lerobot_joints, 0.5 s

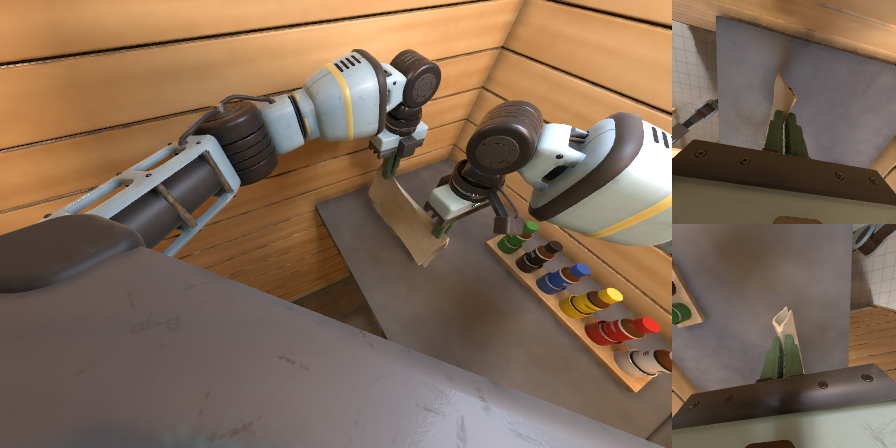R joints 107 27 -83 102 86 -96 29, 476 -87 959, 0 0 -100, -71 70 0, 5. L joints 106 6 -75 57 76 -97 94, 611 48 958, 0 0 -100, 71 -71 0, 5. Torso joints 434. Base. Head 20 54. Camera 167 25 1335, 55 20 -81, 34 -94 0
{"right_j1.pos": 107.4, "right_j2.pos": 26.5, "right_j3.pos": -82.6, "right_j4.pos": 101.5, "right_j5.pos": 85.5, "right_j6.pos": -95.6, "right_j7.pos": 29.2, "right_grip.pos": 4, "left_j1.pos": 106.1, "left_j2.pos": 6.2, "left_j3.pos": -75.2, "left_j4.pos": 57.0, "left_j5.pos": 76.0, "left_j6.pos": -97.4, "left_j7.pos": 93.9, "left_grip.pos": 5, "t1.pos": 434.5, "forward.pos": 0.0, "left.pos": 0.0, "turn_left.pos": 0.0, "pan.pos": 20.0, "tilt.pos": 54.5}

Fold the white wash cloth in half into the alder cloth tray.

{"right_j1.pos": 111.4, "right_j2.pos": 30.1, "right_j3.pos": -78.5, "right_j4.pos": 105.7, "right_j5.pos": 91.1, "right_j6.pos": -100.7, "right_j7.pos": 30.3, "right_grip.pos": 0, "left_j1.pos": 110.2, "left_j2.pos": 3.8, "left_j3.pos": -72.5, "left_j4.pos": 58.0, "left_j5.pos": 77.7, "left_j6.pos": -102.7, "left_j7.pos": 97.2, "left_grip.pos": 4, "t1.pos": 434.5, "forward.pos": 0.0, "left.pos": 0.1, "turn_left.pos": 0.0, "pan.pos": 20.0, "tilt.pos": 54.5}
